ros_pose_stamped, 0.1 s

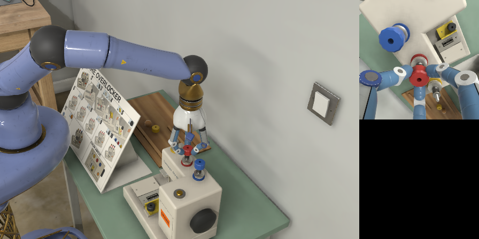R 358 -426 265, 1 0 -100, -26 97 0, 22, tips 0 -19 146, 17 9 145, -16 10 145. Base. Camera -288 -1024 1037, 57 56 -61, 72 -69 4
pose: {position: {x: 0.3578, y: -0.4261, z: 0.2651}, orientation: {x: -0.132, y: 0.991, z: -0.002, w: 0.002}}
gripper: {position: 0.0221}
thumb: {thumb_x: 0.0000, thumb_y: -0.0188, thumb_z: 0.1457}
index: {index_x: 0.0165, index_y: 0.0094, index_z: 0.1454}
middle: {middle_x: -0.0163, middle_y: 0.0102, middle_z: 0.1453}
base: {forward: 0.0000, left: 0.0000, turn_left: 0.000}

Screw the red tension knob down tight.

pose: {position: {x: 0.3577, y: -0.4262, z: 0.2668}, orientation: {x: -0.074, y: 0.997, z: 0.000, w: 0.001}}
gripper: {position: 0.0071}
thumb: {thumb_x: 0.0000, thumb_y: -0.0009, thumb_z: 0.1367}
index: {index_x: -0.0054, index_y: -0.0026, index_z: 0.1324}
middle: {middle_x: 0.0047, middle_y: -0.0028, middle_z: 0.1324}
